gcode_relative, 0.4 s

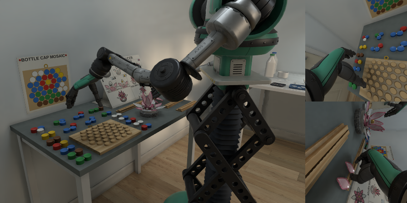R 270 -492 29, 58 -40 -71, 57 82 0, 25, tips 15 19 124, 15 74 125, 6 43 74, -9 40 66, -21 39 60. L 549 14 166, 0 0 -100, -100 0 0, 96, tips 15 12 123, 21 -106 124, 4 -106 125, -13 -107 122, -28 -104 102. Base. Camera 279 882 476, 0 -95 -32, -100 0 1

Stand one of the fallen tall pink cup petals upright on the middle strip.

T1 G91 G1 X5.8 Y-3.9 Z-7.6 A0.0 B0.0 C0.0 S24.3
